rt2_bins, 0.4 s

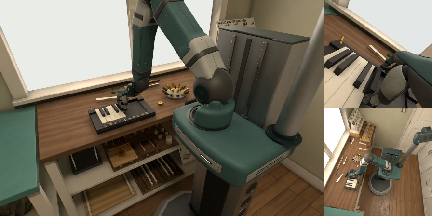R 193 -484 48, 20 -15 -97, 1 -99 15, 45, tips 15 6 125, 15 87 125, 7 45 63. Base. Camera 438 353 574, -43 -73 -54, -86 51 0

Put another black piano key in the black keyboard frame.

0 128 128 128 128 128 128 120 128 118 128 127 139 128 128 128 128 128 128 128
